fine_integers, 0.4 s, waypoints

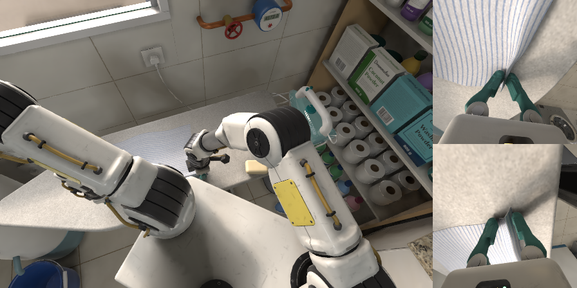R 257 208 895, 0 0 -100, -72 -70 0, 25. L 41 448 894, 0 0 -100, -72 -70 0, 3. Camera -2 29 1682, 43 20 -88, 42 -91 0
25699,20832,89530,-28909,12211,-35,2468,4119,44800,89370,-28910,12247,-49,342

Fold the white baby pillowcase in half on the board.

25922,20962,89177,-28960,12226,31,887,4296,45000,89181,-28949,12212,-56,0
